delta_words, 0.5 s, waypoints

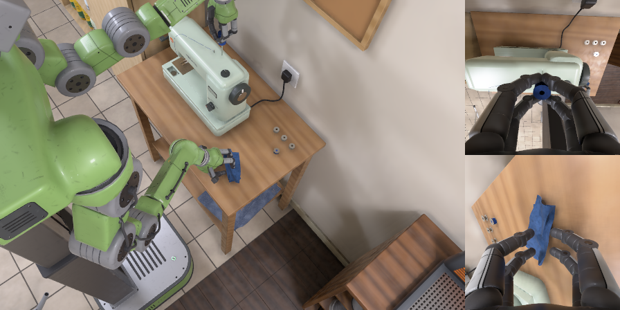R 19 1264 591, 53 82 22, -76 57 -31, 24, tips 18 -20 146, 18 20 147, -18 20 147, -18 -20 146. L -1 927 890, 0 100 0, 62 0 -78, 0, tips 19 5 147, 18 -8 147, -18 -7 147, -18 6 146. Camera 1831, 3 89 45, 100 -3 0

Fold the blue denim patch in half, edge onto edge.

R left 8 up 8 near 4 open 1t500500500i500500500m500500500r500500500 L right 0t500495498i500507497m500506497r500494498
